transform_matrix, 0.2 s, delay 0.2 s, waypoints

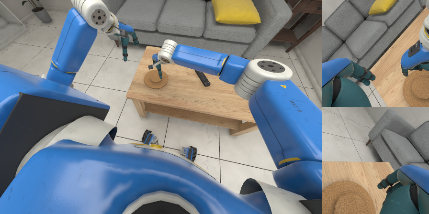R 571 214 130, 2 2 -100, 75 66 3, 72, tips 15 -12 123, 15 106 123, 6 44 74. L 502 316 281, 0 0 -100, -100 0 0, 96, tips 15 12 123, 21 -106 124, 4 -106 125. Camera 111 24 620, 42 15 -90, 34 -94 0
right matrix: -0.655 0.755 0.021 0.571 0.755 0.655 0.019 0.214 0.000 0.028 -1.000 0.130; gripper: 0.072; thumb: 0.015 -0.012 0.123; index: 0.015 0.106 0.123; middle: 0.006 0.044 0.074
left matrix: 0.000 -1.000 -0.002 0.502 -1.000 0.000 -0.002 0.316 0.002 0.002 -1.000 0.281; gripper: 0.096; thumb: 0.015 0.012 0.123; index: 0.021 -0.106 0.124; middle: 0.004 -0.106 0.125

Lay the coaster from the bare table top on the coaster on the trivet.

right matrix: -0.656 0.754 0.013 0.548 0.754 0.656 0.015 0.193 0.003 0.020 -1.000 0.157; index: 0.015 0.105 0.124
left matrix: 0.000 -1.000 -0.001 0.502 -1.000 0.000 -0.001 0.316 0.001 0.001 -1.000 0.281
